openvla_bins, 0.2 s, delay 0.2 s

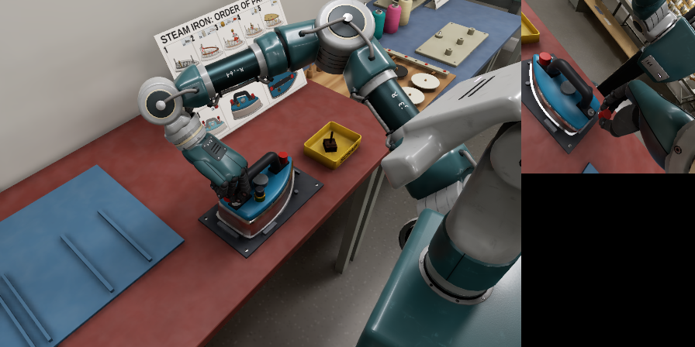R -62 35 757, -1 69 72, 93 28 -26, 12, tips 15 32 124, 24 58 126, 6 61 125, -10 42 56, -22 41 51. Base. Camera 707, 0 -69 -72

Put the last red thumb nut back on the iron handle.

128 131 133 128 128 128 0 128 128 128 128 128 128 128 128 128 128 128 128 128 128 128 128 128 128
